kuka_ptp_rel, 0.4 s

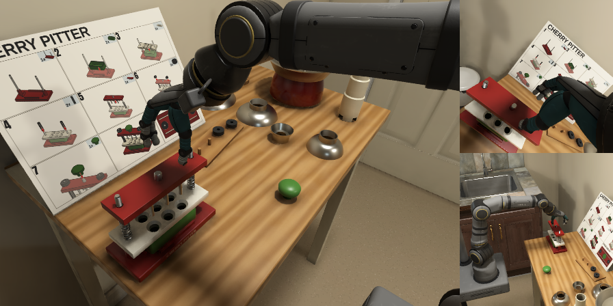R joints 45 2 49 98 5 43 5, 517 62 171, 0 17 -99, 100 -1 0, 54, tips 13 6 105, 20 74 106, 5 71 105. Torso joints 388. Base. Camera 230 303 456, 45 -64 -62, -79 -61 5

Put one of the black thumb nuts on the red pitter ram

PTP_REL {A1 6.85, A2 12.17, A3 2.00, A4 -6.54, A5 -7.68, A6 -0.43, A7 -6.46}
GRIP(46.7)
SET_thumb({thumb_x 0.1, thumb_y 2.3, thumb_z 0.0})
SET_index({index_x 0.0, index_y -1.2, index_z 0.0})
SET_middle({middle_x 0.0, middle_y -1.6, middle_z 0.0})
